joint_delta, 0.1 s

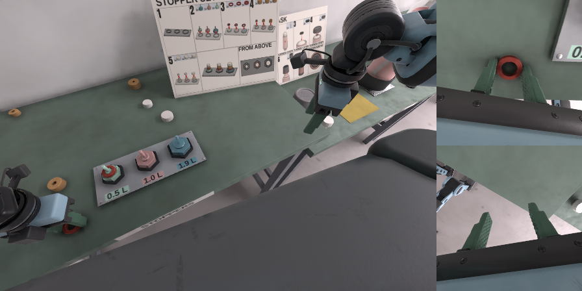R joints 134 77 -104 129 -85 90 0, 377 -349 119, 0 0 -100, 78 -63 0, 60. L joints 99 68 -87 134 77 -85 61, 357 282 13, -1 0 -100, -8 -100 0, 39. Torso joints 415. Base. Camera 175 -24 458, 51 -18 -84, -34 -94 0

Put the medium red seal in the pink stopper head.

L505500504502508495501492 B500500500
